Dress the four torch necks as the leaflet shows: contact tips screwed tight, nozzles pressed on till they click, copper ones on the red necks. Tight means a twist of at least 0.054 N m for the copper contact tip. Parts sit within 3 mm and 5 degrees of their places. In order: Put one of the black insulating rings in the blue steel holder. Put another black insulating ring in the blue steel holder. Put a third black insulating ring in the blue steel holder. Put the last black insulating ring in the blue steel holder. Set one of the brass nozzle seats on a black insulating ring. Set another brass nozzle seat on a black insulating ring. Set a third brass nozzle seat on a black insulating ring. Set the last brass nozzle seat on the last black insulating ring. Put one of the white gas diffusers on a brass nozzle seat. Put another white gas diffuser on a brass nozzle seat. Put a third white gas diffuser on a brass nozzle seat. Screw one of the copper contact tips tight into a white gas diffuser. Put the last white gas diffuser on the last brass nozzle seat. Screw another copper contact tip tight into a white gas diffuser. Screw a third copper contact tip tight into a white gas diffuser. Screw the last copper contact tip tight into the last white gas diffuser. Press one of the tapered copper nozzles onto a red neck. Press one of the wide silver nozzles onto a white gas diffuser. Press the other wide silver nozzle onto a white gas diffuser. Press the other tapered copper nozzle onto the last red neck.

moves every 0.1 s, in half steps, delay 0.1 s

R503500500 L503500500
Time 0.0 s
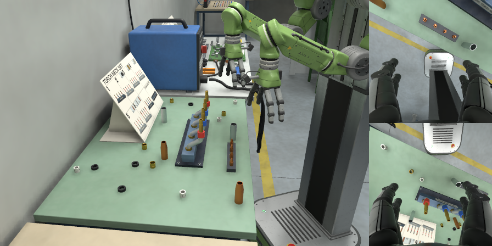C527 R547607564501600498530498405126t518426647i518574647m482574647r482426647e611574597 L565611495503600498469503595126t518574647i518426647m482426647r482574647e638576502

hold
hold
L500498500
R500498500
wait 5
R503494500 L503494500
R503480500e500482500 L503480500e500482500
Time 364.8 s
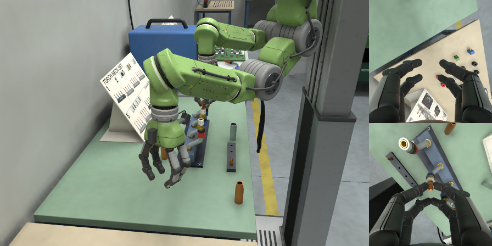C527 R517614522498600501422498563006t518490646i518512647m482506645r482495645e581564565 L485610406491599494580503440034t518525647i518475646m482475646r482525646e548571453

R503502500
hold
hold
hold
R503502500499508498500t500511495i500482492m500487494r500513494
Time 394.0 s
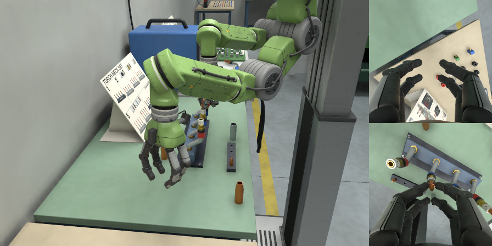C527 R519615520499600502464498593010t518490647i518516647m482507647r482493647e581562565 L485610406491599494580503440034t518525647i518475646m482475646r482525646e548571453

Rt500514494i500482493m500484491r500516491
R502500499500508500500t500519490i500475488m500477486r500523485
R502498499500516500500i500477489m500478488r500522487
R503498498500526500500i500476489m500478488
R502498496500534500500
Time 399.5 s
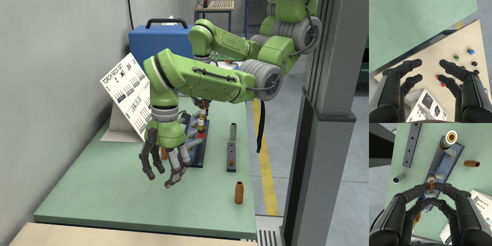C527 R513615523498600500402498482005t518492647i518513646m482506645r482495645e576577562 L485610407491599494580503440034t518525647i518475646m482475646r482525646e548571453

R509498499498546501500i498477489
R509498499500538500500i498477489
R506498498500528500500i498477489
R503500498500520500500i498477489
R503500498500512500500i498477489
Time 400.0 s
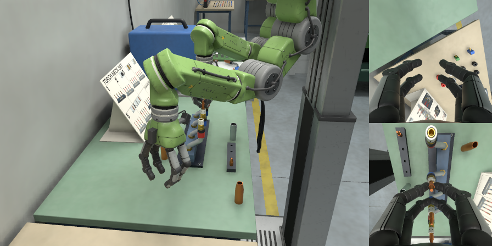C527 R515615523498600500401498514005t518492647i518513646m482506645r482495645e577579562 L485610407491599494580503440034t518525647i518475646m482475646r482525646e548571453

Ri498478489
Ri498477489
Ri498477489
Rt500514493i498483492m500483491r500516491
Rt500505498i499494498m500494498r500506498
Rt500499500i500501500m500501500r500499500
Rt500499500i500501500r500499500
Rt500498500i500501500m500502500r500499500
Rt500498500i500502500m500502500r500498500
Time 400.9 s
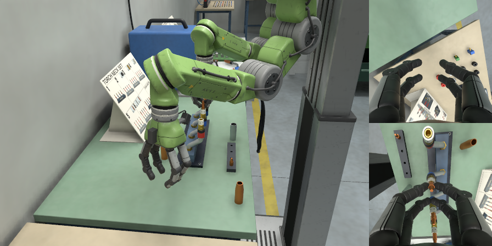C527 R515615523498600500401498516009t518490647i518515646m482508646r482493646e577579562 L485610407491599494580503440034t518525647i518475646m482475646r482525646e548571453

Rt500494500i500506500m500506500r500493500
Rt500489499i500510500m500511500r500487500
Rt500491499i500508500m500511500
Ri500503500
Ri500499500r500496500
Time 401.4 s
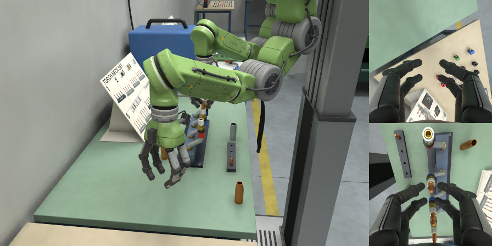C527 R515615522498600500401498516029t518479646i518524646m482518646r482482646e577579562 L485610406491599494580503440034t518525647i518475646m482475646r482525646e548571453

Ri500497500
R501498502500498500500
R500498503500490500500
R500498503498478501500
R498500504498464501500
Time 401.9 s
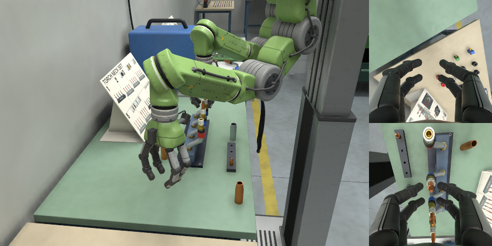C527 R514615523498600500401498511027t518479646i518521646m482520646r482479646e577579562 L485610406491599494580503440034t518525647i518475646m482475646r482525646e548571453

R497500502500454500500
R497498502500444500500
R494498502500434500500
R492500499500432500500
R492500496500432500500
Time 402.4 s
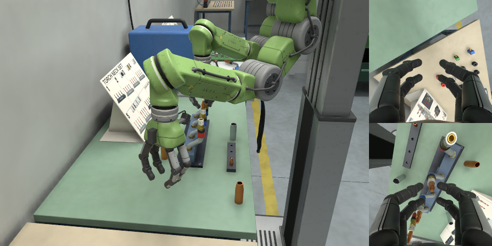C527 R513615522499600499408498460026t518479646i518521646m482520646r482479646e575577561 L485610406491599494580503440034t518525647i518475646m482475646r482525646e548571453

R495498496500432500500
R495498496500432500500
R495500496500432500500
R495500493498432501500
R497498492498432501500
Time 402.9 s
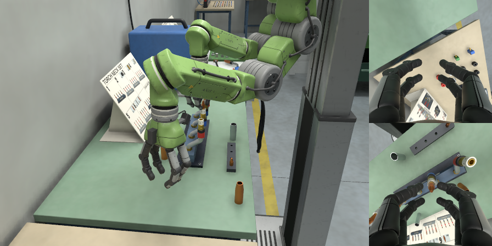C527 R511615520500600499451499413026t518479646i518521646m482520646r482479646e574574560 L485610406491599494580503440034t518525647i518475646m482475646r482525646e548571453

R499498491500432500500
R499498491500432500500
R501498492500432500500
R503498491498432501500
R503498491498432501500
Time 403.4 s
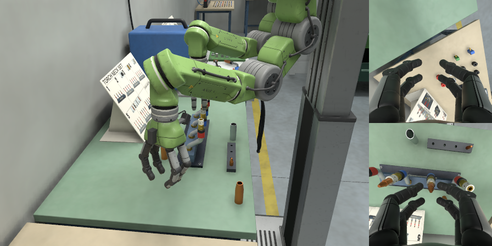C527 R511615517501600499513498401026t518479646i518521646m482520646r482479646e573572559 L485610406491599494580503440034t518525647i518475646m482475646r482525646e548571453

R506500491500432500500
R506500491500432500500
R507498493500434500500
R508498494500432500500
R509498496498432501500
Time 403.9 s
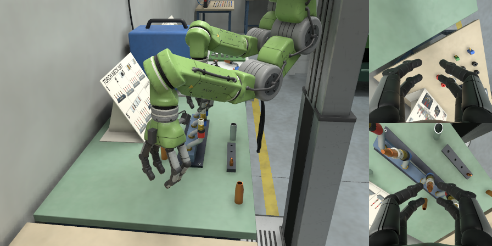C527 R512615514502600499570498429026t518479646i518521646m482520646r482479646e573569559 L485610406491599494580503440034t518525647i518475646m482475646r482525646e548571453

R510498498498432501500
R510500498500432500500
R512500499500432500500
R512500499500432500500
R512500499500432500500
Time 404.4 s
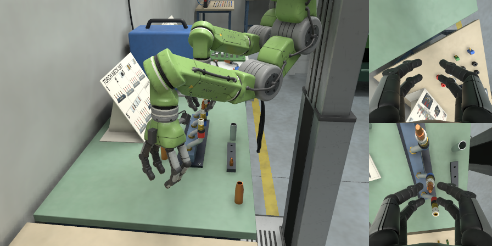C527 R515615514502600500599498486026t518479646i518521646m482520646r482479646e574566560 L485610406491599494580503440034t518525647i518475646m482475646r482525646e548571453

R512498499498432501500
R514498502498432501500
R512498504500432500500
R512498504500434500500
R511498505500432500500
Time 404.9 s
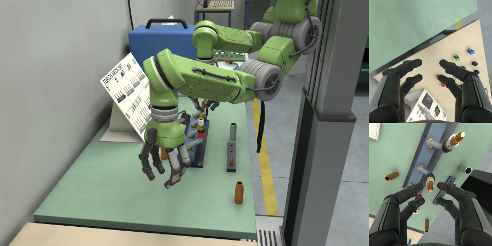C527 R517615514502600501587498548026t518479646i518521646m482520646r482479646e577564562 L485610406491599494580503440034t518525647i518475646m482475646r482525646e548571453

R512500506500432500500
R511500509500432500500
R510498510500432500500
R508500511500432500500e509506506
R508502511498432501500e509508506
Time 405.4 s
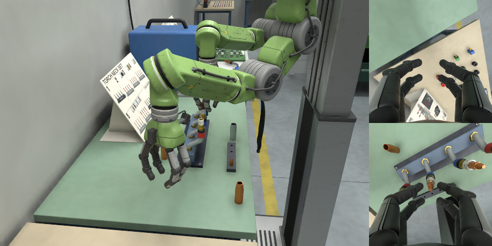C527 R519615517501600502541498591026t518479646i518521646m482520646r482479646e579562563 L485610406491599494580503440034t518525647i518475646m482475646r482525646e548571453

R505500511500432500500e507506507
R502498510500434500500e505502504
R502500510500440500500
R502500510500446500500
R501500509500460500500
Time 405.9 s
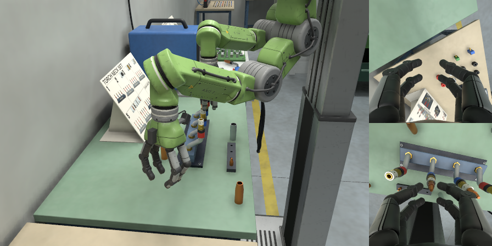C527 R519615520499600502481498598026t518479646i518521646m482520646r482479646e581562565 L485610406491599494580503440034t518525647i518475646m482475646r482525646e548572453

R501498504500472500500
R501498502500486500500
R501498502
hold
hold
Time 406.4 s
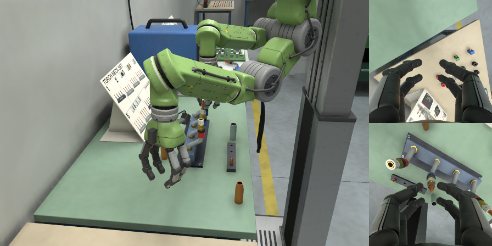C527 R519615520499600502464498593026t518479646i518521646m482520646r482479646e581561565 L485610406491599494580503440034t518525647i518475646m482475646r482525646e548572453

Re501514502
R502498503e500514500 Le500498500
hold
Rt500502500i500498500m500499500r500502500
R501498502t500504500i500496500m500496500r500504500
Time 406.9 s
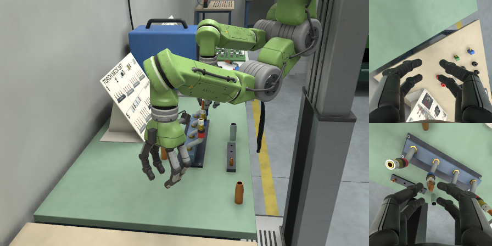C527 R519615520499600501464498593026t518479646i518521646m482520646r482480646e581563565 L485610406491599494580503440034t518525647i518475646m482475646r482525646e548571453

Ri500496500
Rt500504500i500496500r500504500
Rt500504500i500496500m500496500r500504500
Rt500504500i500496500r500504500
Rt500504500i500496500m500496500r500504500
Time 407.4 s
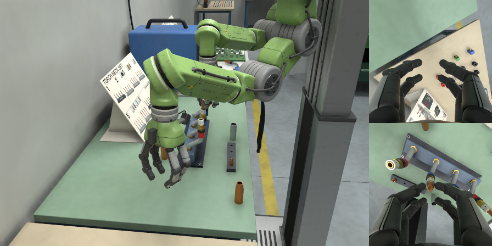C527 R518615520499600502464498593014t518485646i518515646m482515646r482485646e580563565 L485610406491599494580503440034t518525647i518475646m482475646r482525646e548571453

Rt500504500i500495500m500496500r500504500
Rt500504500i500495500r500504500
Rt500504501i500501500m500496501r500504501
Rt500499500m500496500r500504500
Ri500501499m500496500r500505500
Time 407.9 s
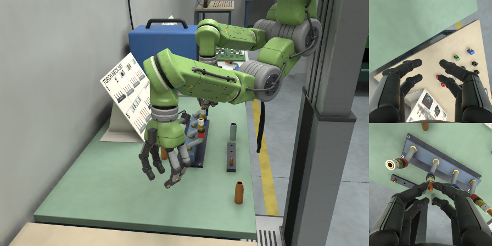C527 R518615520499600502464498593009t518489647i518514647m482510647r482491647e580563565 L485610406491599494580503440034t518525647i518475646m482475646r482525646e548571453

Rm500495500r500505500
Rt500501500i500499500m500498500r500502500
Rt500507498i500490497m500492496r500508496
R503498500500506500500t500514494i500481492m500483490r500517490
R504498499500516500500t501518491i500475488m500477486r500523486
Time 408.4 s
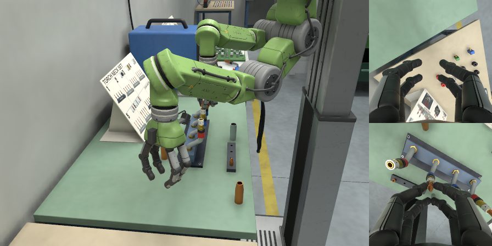C527 R519615520499600502466498594007t518489646i518512646m482506646r482495646e580563564 L485610406491599494580503440034t518525647i518475646m482475646r482525646e548571453

R503498498498526501500
R504498495498536501500m500478488
R504498495501544502500t500516492
R501498494500548500500
R501498494500550500500
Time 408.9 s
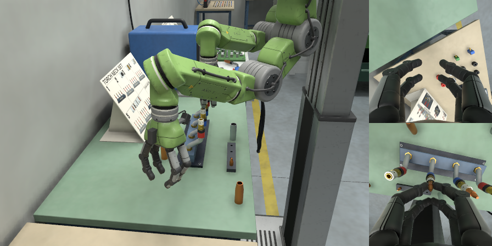C527 R519615519500600502501498600005t518490646i518512646m482506645r482495645e580565564 L485610406491599494580503440034t518525647i518475646m482475646r482525646e548571453

R501498494500550500500
R500498493500550500500
R498498494500550500500
R498498494500550500500
R497498495501550502500
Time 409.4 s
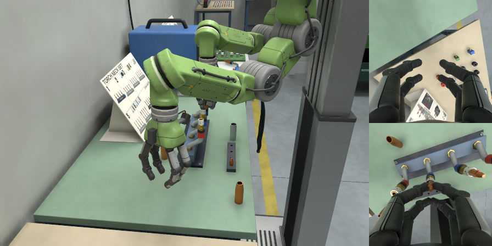C527 R519615517501600502547498588005t518490646i518512646m482506645r482495645e578568562 L485610407491599494580503440034t518525647i518475646m482475646r482525646e548571453

R498498497501550502500
R498498497498550501500
R495498496498550501500
R495498496500550500500
R496498498500550500500
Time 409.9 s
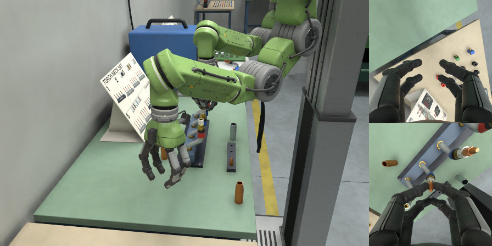C527 R518615515501600501582498557005t518490646i518512646m482506645r482495645e576570561 L485610406491599494580503440034t518525647i518475646m482475646r482525646e548571453

R494500499500550500500
R496500501500550500500
R497500502501550502500
R495498503500552500500
R495498503500550500500
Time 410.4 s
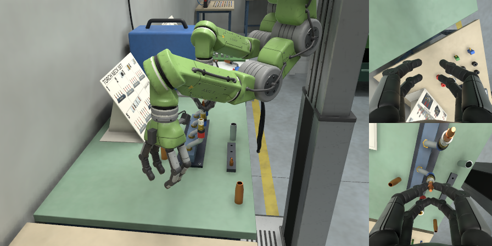C527 R516615514502600501599498512005t518490646i518512646m482506645r482495645e574573560 L485610406491599494580503440034t518525647i518475646m482475646r482525646e548571453

R495498503500550500500
R496498505500550500500
R496500505500550500500
R496500505500550500500
R497498507500550500500
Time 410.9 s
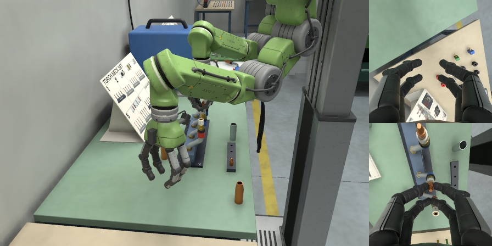C527 R514615514502600499594498465005t518490646i518512646m482506645r482495645e572575559 L485610406491599494580503440034t518525647i518475646m482475646r482525646e548571453

R497500507500550500500
R497500507500550500500
R499498508500550500500
R499498508500550500500
R500500507500550500500e500496500
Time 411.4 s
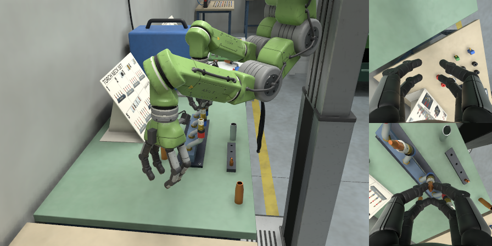C527 R512615515502600498567498426005t518490646i518512646m482506645r482495645e571577558 L485610406491599494580503440034t518525647i518475646m482475646r482525646e548571453

R501500509502550499500e501490502
R501498509500550500500
R501498509500550500500
R501498509500550500500e501498502 Le500502500
R504498509500550500500
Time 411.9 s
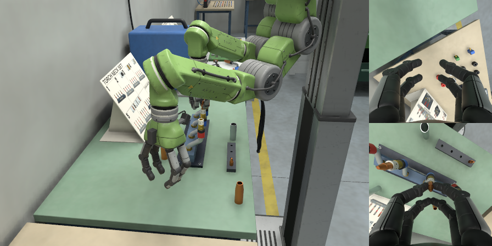C527 R510615516501600498525498403005t518490646i518512646m482506645r482495645e572576559 L485610406491599494580503440034t518525647i518475646m482475646r482525646e549571453

R505500511500550500500
R505500511500550500500
R507498510500550500500
R507498510500550500500i501477488
R507498510500550500500i501477488
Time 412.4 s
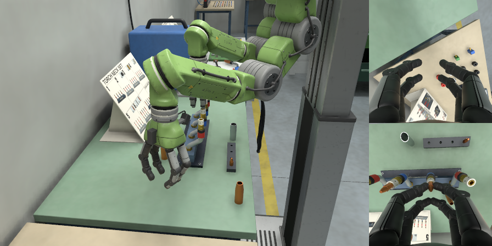C527 R510615518500600498477498403005t518490646i518512646m482506645r482495645e572578559 L485610406491599494580503440034t518525647i518475646m482475646r482525646e549571453

R507498510500550500500i501476488
R508500509500550500500i501476488
R507498507500550500500i501476488
R507498507500550500500i501476488
R510498508500550500500i501476488
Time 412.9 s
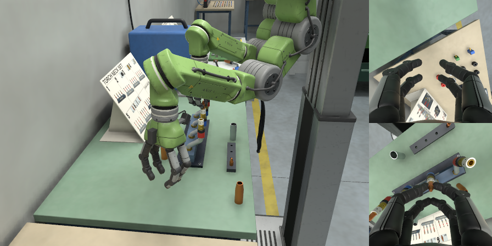C527 R511615521499600498435498424005t518490646i518512646m482506645r482495645e573580560 L485610406491599494580503440034t518525647i518475646m482475646r482525646e549571453

R510496508500550500500i501476488
R510498508499550498500i501476488
R512498506499550498500i501476487
R511498505500550500500t500515493i501476488
R512498504500550500500i502476488
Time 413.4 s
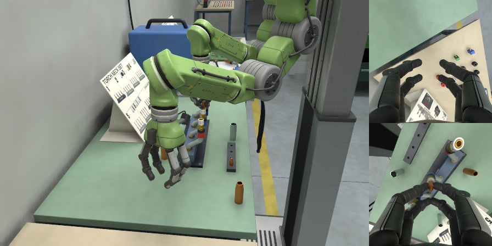C527 R512615522499600499407498464005t518491646i518512646m482506645r482495645e574582561 L485610406491599494580503440034t518525647i518475646m482475646r482525646e549571453

R512498504500550500500i502476488
R511498502500548500500i502476487
R509498503500544500500i502476487
R509500503500538500500i502475487
R507500503500528500500i502476487
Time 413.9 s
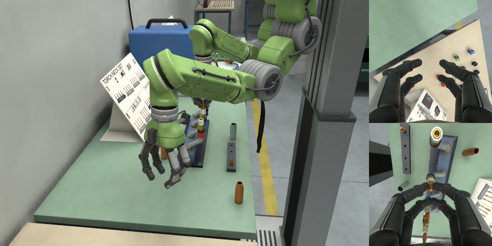C527 R514615523498600500400498506005t518491646i518512646m482506645r482495645e576582562 L485610406491599494580503440034t518525647i518475646m482475646r482525646e549571453

R507498503500520500500i502476487
R505500504498510501500i502476487
R504500502i502476487
Ri502476487
Ri502476488
Rt500512495i502481492m500483492r500516492
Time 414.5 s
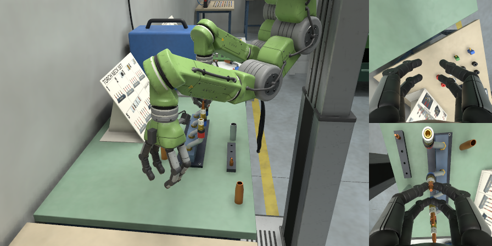C527 R515615523498600500401498516007t518490647i518513647m482506646r482495646e576582562 L485610406491599494580503440034t518525647i518475646m482475646r482525646e549571453

Rt500504499i501493498m500494498r500506498
Rt500499500i500501500m500501500r500499500
Rt500499500r500499500
Rt500498499i500501499m500502499r500498499
Rt500498499i500501499m500502499r500498499
Rt500494500i500505500m500507500r500493500
Rt500491501i500510500m500511501r500488501
Ri500508500m500511501r500488501
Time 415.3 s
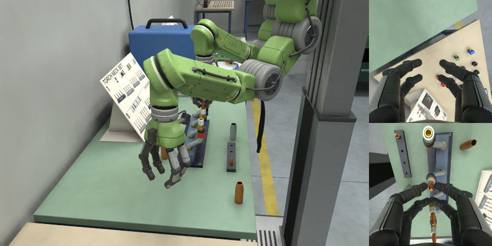C527 R515615523498600500401498516016t518485646i518517646m482511645r482490645e576582562 L485610406491599494580503440034t518525647i518475646m482475646r482525646e548571453

Ri500504500
Ri500499500
hold
hold
R501498502500490500500
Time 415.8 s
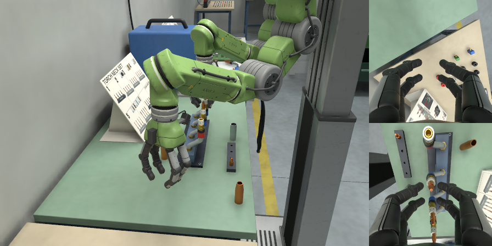C527 R515615523498600500401498516026t518479647i518522646m482520646r482480646e576582562 L485610406491599494580503440034t518525647i518475646m482475646r482525646e548571453

R500498503500478500500e500486500
R497498502500466500500e500482500
R494498502500454500500e500482500
R491500501500442500500e497480500
R490498500500436500500e496478498
